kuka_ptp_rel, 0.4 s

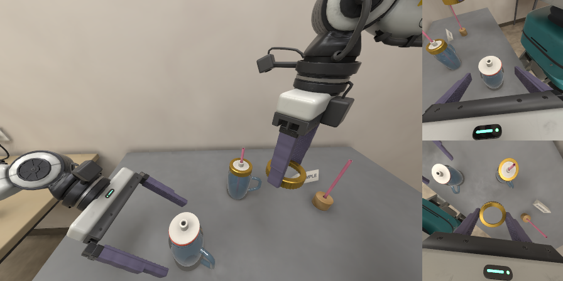R joints 140 46 -108 113 -53 96 -149, 354 -196 249, 0 -1 -100, 53 -85 1, 74. L joints 94 62 -96 124 130 -52 123, 324 54 124, -18 -75 -64, -97 24 -1, 128. Torso joints 323. Base. Camera 158 -11 463, 83 -11 -54, -13 -99 0

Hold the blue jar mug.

R: PTP_REL {A1 -3.71, A2 -12.47, A3 4.89, A4 -0.41, A5 1.72, A6 -6.13, A7 -1.93}
R: GRIP(66.3)
L: PTP_REL {A1 -9.24, A2 3.60, A3 0.18, A4 -0.41, A5 5.10, A6 6.38, A7 -11.47}
SET_torso({t1 0.9})
